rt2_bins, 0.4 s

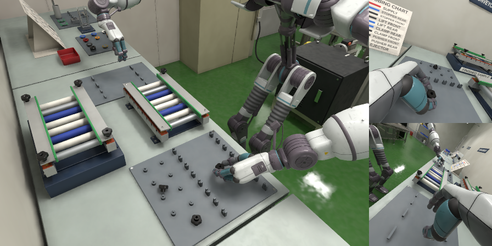R 671 -430 126, 0 0 -100, 0 100 0, 52, tips 21 22 153, 34 94 155, 9 94 154. L 626 365 34, 19 -75 -64, -97 -25 1, 14, tips 22 -34 153, 23 -82 154, 9 -56 78. Base. Camera 1034 774 723, -40 -64 -66, -85 53 0

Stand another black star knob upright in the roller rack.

0 128 128 128 128 128 128 144 128 128 128 128 128 128 128 128 128 129 127 127 125 130 128 255 128 128 128 128 128 128 128 128 128 128 128 128
